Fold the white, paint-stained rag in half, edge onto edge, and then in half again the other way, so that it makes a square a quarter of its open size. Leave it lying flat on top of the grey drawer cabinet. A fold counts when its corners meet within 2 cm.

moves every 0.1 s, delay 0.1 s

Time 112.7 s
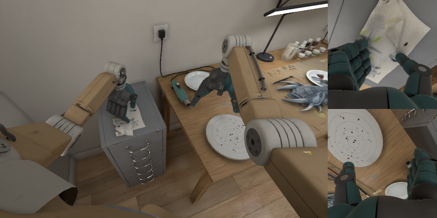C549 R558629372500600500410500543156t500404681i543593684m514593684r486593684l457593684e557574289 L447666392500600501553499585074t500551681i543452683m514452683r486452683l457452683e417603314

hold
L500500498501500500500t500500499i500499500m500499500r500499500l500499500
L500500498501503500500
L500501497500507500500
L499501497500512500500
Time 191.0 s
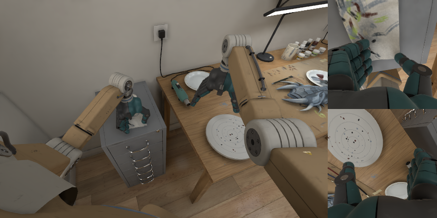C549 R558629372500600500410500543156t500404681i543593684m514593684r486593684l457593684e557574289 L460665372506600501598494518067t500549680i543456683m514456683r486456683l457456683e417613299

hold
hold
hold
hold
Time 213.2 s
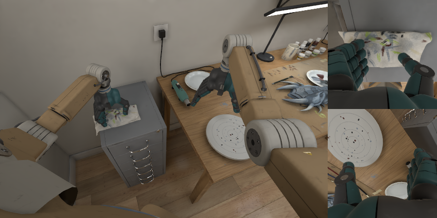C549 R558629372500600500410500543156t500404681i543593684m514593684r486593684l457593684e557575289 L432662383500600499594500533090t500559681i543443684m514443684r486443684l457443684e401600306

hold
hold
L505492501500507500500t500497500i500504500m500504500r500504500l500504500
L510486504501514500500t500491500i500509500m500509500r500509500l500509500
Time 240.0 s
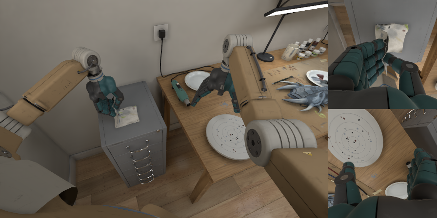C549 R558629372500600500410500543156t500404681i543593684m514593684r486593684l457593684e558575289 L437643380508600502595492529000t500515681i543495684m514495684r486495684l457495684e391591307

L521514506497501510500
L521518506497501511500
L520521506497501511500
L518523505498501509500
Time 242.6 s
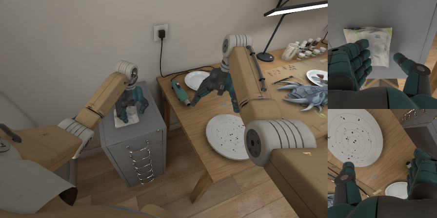C549 R558629372500600500410500543156t500404681i543593684m514593684r486593684l457593684e557575289 L458662387497600499596503528070t500549681i543453683m514453683r486453683l457453683e426606313

L512486503501500497500
L509483502
L506481501
L502481499
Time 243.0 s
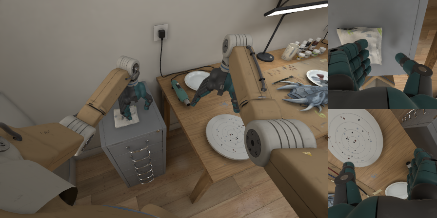C549 R558629372500600500410500543156t500404681i543593684m514593684r486593684l457593684e557575289 L463656389500600500596500528074t500551681i543452683m514452683r486452683l457452683e427605315

L500484497
L500490498
hold
hold
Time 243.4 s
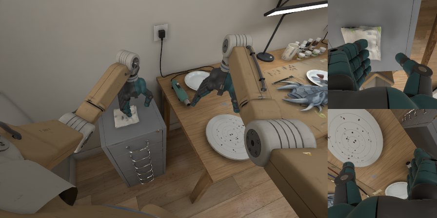C549 R558629372500600500410500543156t500404681i543593684m514593684r486593684l457593684e557575289 L463651389500600500596500528074t500551681i543452683m514452683r486452683l457452683e426604316

hold
L505505503503500501500
L509514507506500502500
L510520508507500502500
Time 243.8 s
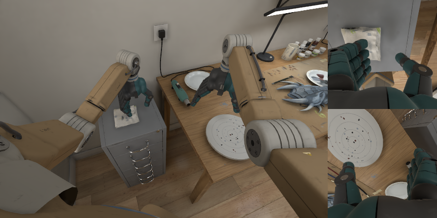C549 R558629372500600500410500543156t500404681i543593684m514593684r486593684l457593684e557575289 L465654390499600503596500528074t500551681i543452683m514452683r486452683l457452683e429605315

L509522507507500502500
L505518503
L502512500
L500506499498500500500
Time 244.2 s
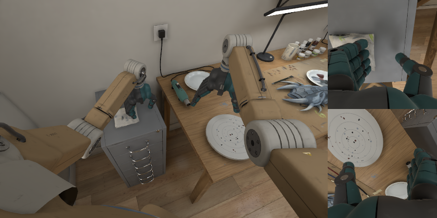C549 R558629372500600500410500543156t500404681i543593684m514593684r486593684l457593684e557575289 L467662393497600510596500528074t500551681i543452683m514452683r486452683l457452683e433608313

L501502499495500499500
L501499500495500498500
L500498500496500498500
hold
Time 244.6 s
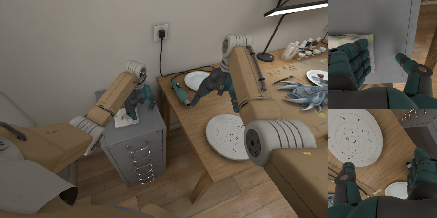C549 R558629372500600500410500543156t500404681i543593684m514593684r486593684l457593684e557575289 L468664394499600503596500528074t500551681i543452683m514452683r486452683l457452683e434605316

hold
L501498498500500500500
hold
hold
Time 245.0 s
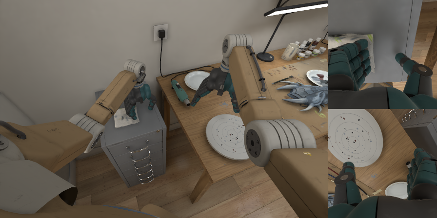C549 R558629372500600500410500543156t500404681i543593684m514593684r486593684l457593684e557575289 L468664394500600502596500528074t500551681i543452683m514452683r486452683l457452683e434605317

L500500499
L500501498
L501502498
L501502498
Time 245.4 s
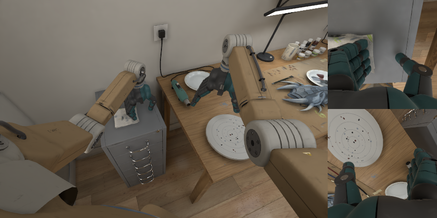C549 R558629372500600500410500543156t500404681i543593684m514593684r486593684l457593684e557575289 L468666394500600502596500528074t500551681i543452683m514452683r486452683l457452683e434605316

L500502499
L500503498
hold
L500502498
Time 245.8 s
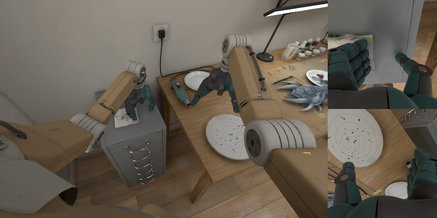C549 R558629372500600500410500543156t500404681i543593684m514593684r486593684l457593684e557575289 L468666394499600501596501528074t500551681i543452683m514452683r486452683l457452683e435605317

hold
hold
L500486498
L500473498
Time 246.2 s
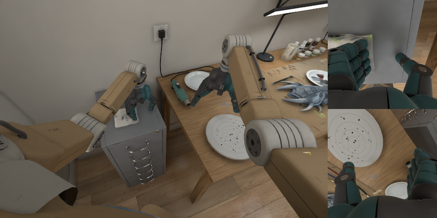C549 R558629372500600500410500543156t500404681i543593684m514593684r486593684l457593684e557575289 L468664394499600501596501528074t500551681i543452683m514452683r486452683l457452683e434605317

L499478499
L500491498
hold
hold
L498489498t500503500i500497500m500497500r500497500l500497500
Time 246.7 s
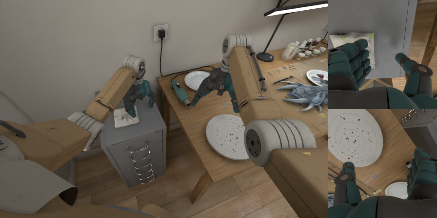C549 R558629372500600500410500543156t500404681i543593684m514593684r486593684l457593684e557575289 L468659394500600502596500528074t500551681i543452683m514452683r486452683l457452683e433604318

L496480498499500500500t500509500i500492500m500492500r500492500l500492500
L495475497t500514500i500486500m500486500r500486500l500486500
L492474494499500500500t500518500i500483500m500483500r500483500l500483500
L487476491t500520500i500482500m500482500r500482500l500482500
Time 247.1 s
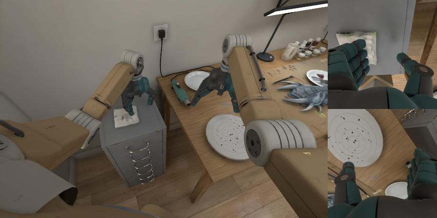C549 R558629372500600500410500543156t500404681i543593684m514593684r486593684l457593684e557575289 L466651393500600501596500528092t500559681i543442683m514442683r486442683l457442683e429602319

L483479489499500500500t500520499i500484500m500484500r500484500l500484500
L481483488t500517500i500487500m500487500r500487500l500487500
L482485490t500517500i500483500m500483500r500483500l500483500
L486488491t500518500i500487501m500487501r500487501l500487501
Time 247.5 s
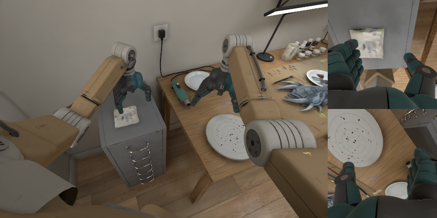C549 R558629372500600500410500543156t500404681i543593684m514593684r486593684l457593684e557575289 L458643389500600501596500528132t500580681i543422684m514422684r486422684l457422684e419600318

L491490493
L496495495t500508499i500494500m500494500r500494500l500494500
L499497497i500495499m500495499r500495499l500495499
hold
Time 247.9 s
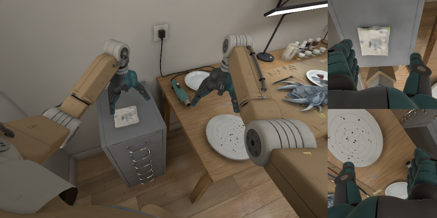C549 R558629372500600500410500543156t500404681i543593684m514593684r486593684l457593684e557575289 L455640387500600500596500528157t500595681i543409684m514409684r486409684l457409684e416599318

hold
Lt500501500
hold
hold
hold
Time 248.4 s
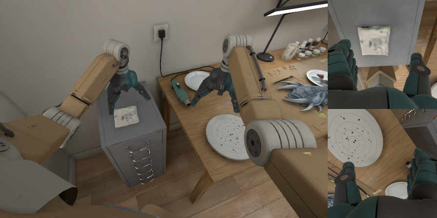C549 R558629372500600500410500543156t500404681i543593684m514593684r486593684l457593684e557575289 L455640387500600500596500528157t500597680i543407683m514407683r486407683l457407683e416599318

hold
hold
hold
hold
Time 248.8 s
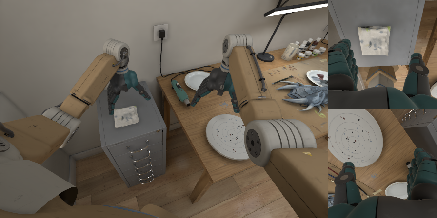C549 R558629372500600500410500543156t500404681i543593684m514593684r486593684l457593684e557575289 L455640387500600500596500528157t500597680i543407683m514407683r486407683l457407683e416599318

hold
hold
hold
hold
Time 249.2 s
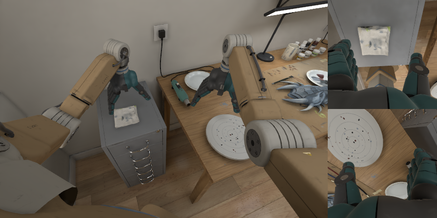C549 R558629372500600500410500543156t500404681i543593684m514593684r486593684l457593684e557575289 L455640387500600500596500528157t500597680i543407683m514407683r486407683l457407683e416599318

done
